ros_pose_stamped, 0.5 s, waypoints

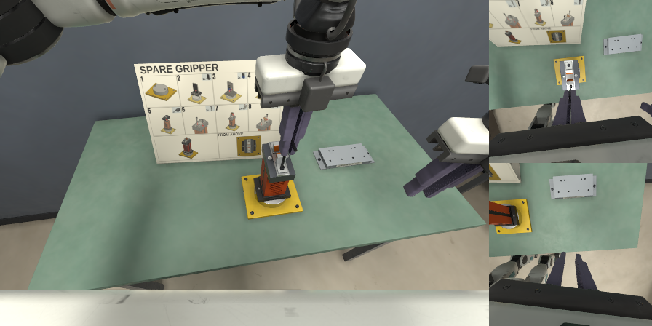R 335 -348 1003, 0 0 -100, -6 -100 0, 24. L 391 -81 1065, 0 0 -100, 18 -98 0, 4. Base. Head 0 54. Camera 143 0 1360, 58 0 -81, 0 -100 0
right_pose: {position: {x: 0.3347, y: -0.3484, z: 1.0031}, orientation: {x: 1.000, y: -0.031, z: 0.002, w: 0.000}}
right_gripper: {position: 0.0245}
left_pose: {position: {x: 0.3913, y: -0.0811, z: 1.0653}, orientation: {x: 0.996, y: 0.091, z: 0.001, w: 0.000}}
left_gripper: {position: 0.0044}
base: {forward: 0.0000, left: 0.0000, turn_left: 0.000}
head: {pan: 0.001, tilt: 0.949}

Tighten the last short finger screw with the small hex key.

right_pose: {position: {x: 0.3348, y: -0.3477, z: 1.0030}, orientation: {x: 1.000, y: -0.027, z: -0.001, w: 0.001}}
left_pose: {position: {x: 0.3933, y: -0.0831, z: 1.0653}, orientation: {x: 0.814, y: 0.581, z: 0.001, w: -0.001}}
left_gripper: {position: 0.0004}
head: {pan: 0.002, tilt: 0.947}
